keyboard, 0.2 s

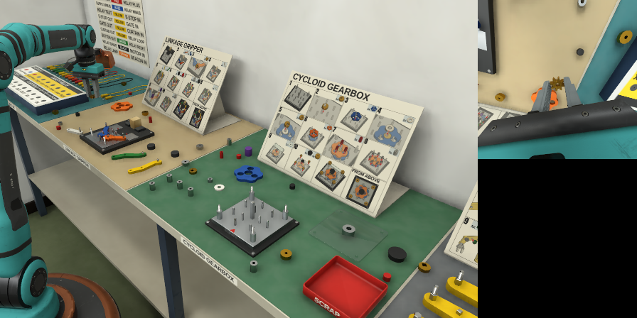R -577 562 1487, 0 100 0, -96 0 28, 26. Base. Camera 1498, 0 50 87, 100 0 0

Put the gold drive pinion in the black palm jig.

> d20 r1 s54 e6 x26
